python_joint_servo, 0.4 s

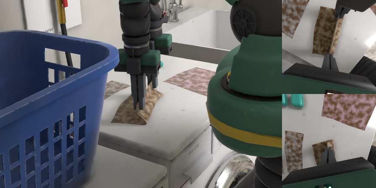R joints 7 57 18 86 -24 41 -92, 554 -149 51, -1 0 -100, -92 -40 1, 2. L joints -15 55 15 91 -21 38 -26, 494 -14 52, -1 0 -100, -91 -40 1, 2. Torso joints 738. Camera -213 828 563, 59 -70 -40, -78 -63 -4
right.servo_j([0.117, 0.995, 0.316, 1.507, -0.414, 0.712, -1.600])
right.gripper.move(0.002)
left.servo_j([-0.260, 0.952, 0.270, 1.584, -0.359, 0.658, -0.446])
left.gripper.move(0.002)
torso.move(0.738)

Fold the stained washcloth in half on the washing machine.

right.servo_j([0.086, 1.091, 0.305, 1.395, -0.423, 0.717, -1.596])
right.gripper.move(0.000)
left.servo_j([-0.244, 1.033, 0.255, 1.513, -0.371, 0.637, -0.469])
left.gripper.move(0.000)
